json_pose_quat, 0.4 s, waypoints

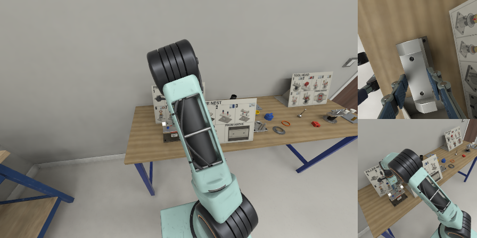R 562 39 151, 0 0 -100, 100 -7 0, 44. Base. Head -12 43. Camera 1 118 696, 72 -15 -68, -20 -98 0
{"arm": {"position": [0.562, 0.039, 0.151], "rotation": [0.000, -0.731, -0.682, 0.001], "gripper": 0.044}, "base": [0.000, 0.000, 0.000], "head": [-0.202, 0.751]}

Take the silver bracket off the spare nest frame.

{"arm": {"position": [0.562, 0.039, 0.162], "rotation": [-0.001, -0.734, -0.679, 0.000], "gripper": 0.032}}
